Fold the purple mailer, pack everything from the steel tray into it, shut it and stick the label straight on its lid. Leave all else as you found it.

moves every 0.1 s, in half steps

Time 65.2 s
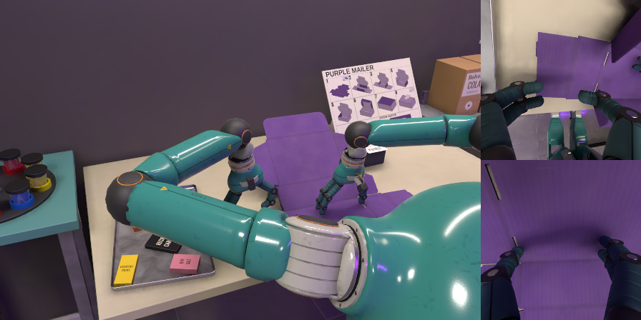C528 R576666502494599513405499468117t500432646i512565648m488567647e652601479 L512652467518598507588481543048t500533630i512468631m488468631e457597403

R529440494496520501500t500501500m500499500 L549442521488438498500m500497503e522476543
R543436488493534507500t500504500i500499499m500497500 L553446521488436498500t500502503i500496505m500496505e529478550
R548450485489544510500t500504500i500501499m500497501 L557460520488436500500t500502502
R550466483488548512500t500511502i500495501m500491502 L562476524488436502500t500502503i500498504m500497504
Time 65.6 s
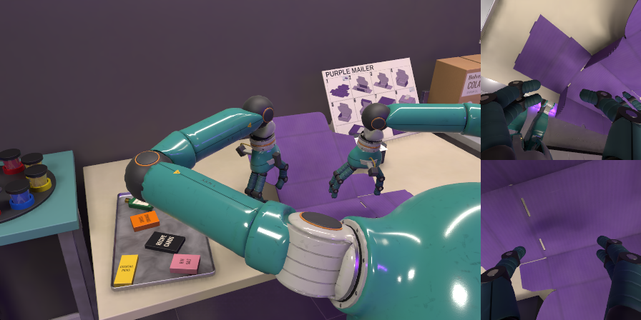C528 R585654499491599509400492494111t500436646i512564647m488564647e661595478 L524641471516599506558486580056t500536634i512463636m488464636e463592413

R550476483486548512500t500503499i500498499m500496500 L566494527488436504500t500503504i500498503m500498503
R552474485486548514500t500501499m500497499 L571506528490434503500i500498504m500498504
R552474485486550514500t500499499i500499499m500498499 L573514530491434505500t500504505i500497504m500497504
R552476483488550512500t500501499i500497499m500497499 L575518530491436505500t500502503i500498504m500498504
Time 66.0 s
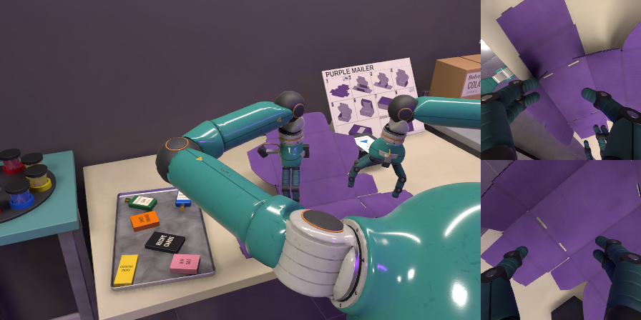C528 R596648495483599504407483532103t500439646i512560647m488559647e676593473 L539643478510599504514495599064t500540639i512460641m488460641e475592427

R554482482486550512500t500503500i500496500m500496500e564482467 L573528528491440507500t500504506i500497505m500497505
R556486482486550514500t500504500i500496500m500495500 L566540525493444507500t500502503
R562494481484554512500t500504500i500495500m500495500 L555558521495454509500t500504504i500496504m500496504
R568502480482556513500m500495500 L545570516495466509500i500498502m500498502
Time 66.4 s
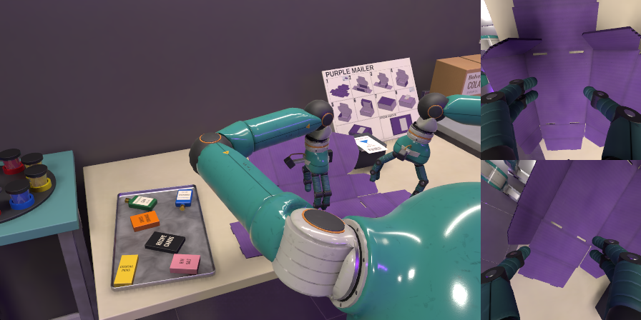C528 R609646491475597501428480567093t500444646i512555647m488553646e691590465 L553653483503600501477500597072t500545644i512456646m488456646e489595438

R570508480482558513500t500503500i500496500m500496500 L530570510497478506500t500503502i500497501m500498501
R572512480482558513500t500506500i500495500m500495500 L517562506499488504500t500502501
R572514480482558513500t500503500i500495500m500495500 L506552503
R568524480483556510500t500503500i500495500 L502546502
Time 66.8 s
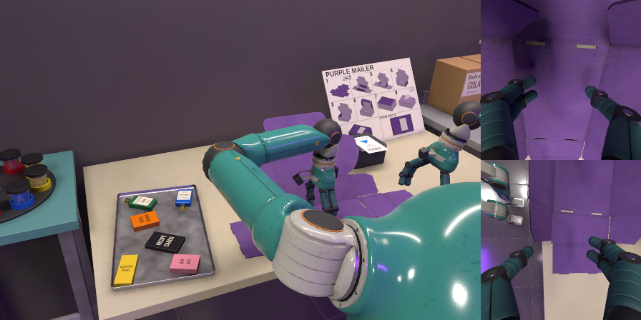C528 R624648487466594502466486593083t500448646i512549647m488548646e706586450 L556665484500600499469501595076t500547646i512454646m488455646e495602441

R544558486489540508500t500502500i500496500 L500546500
R519586491493520505500t500503500 L500544500
R505564495t500504500 L498528500
R502524500t500504500i500496500m500496500 Li500501501m500500501
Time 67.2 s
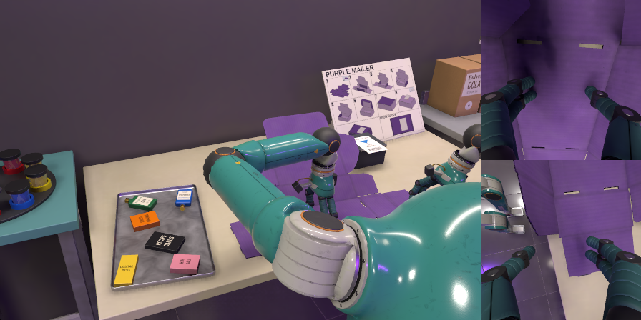C528 R628661485463593502480489597078t500451645i512546647m488547646e710587445 L556670484501600500469501595077t500547645i512453646m488454646e495605441

Rt500509500i500492500m500491500
Rt500501500i500498500m500498500
Ri500503500m500503500
Li500502502m500500502
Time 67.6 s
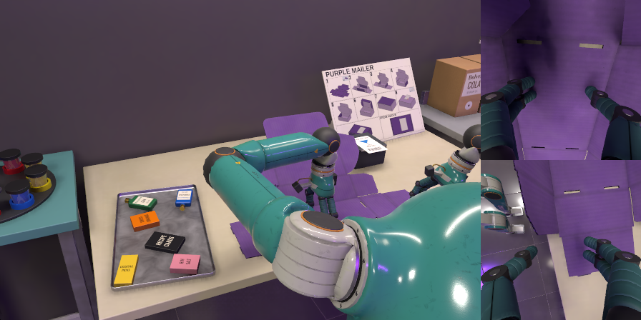C528 R628661485463593503480489597073t500454646i512544647m488544647e710587445 L556670484501600499469501595077t500547645i512453646m488454646e495605441

R499500504i500503500
R499500504500502500500
hold
Li500502501
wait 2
